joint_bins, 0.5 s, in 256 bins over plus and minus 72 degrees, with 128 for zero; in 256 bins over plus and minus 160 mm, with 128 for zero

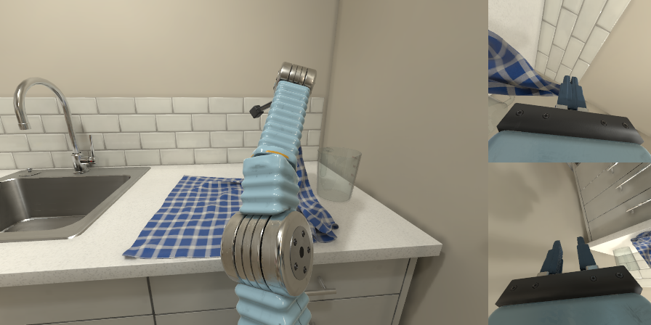R joints -36 10 35 83 -23 69 16, 306 139 990, 37 53 -76, -82 58 0, 30. L joints 25 -10 -23 44 -40 55 -60, 161 750 1173, 17 95 -27, -20 30 93, 2. Torso joints 254. Camera -20 95 1204, 9 95 -29, 100 -9 0

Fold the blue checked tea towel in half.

128 128 128 128 128 128 128 82 125 130 111 127 133 108 95 0 128
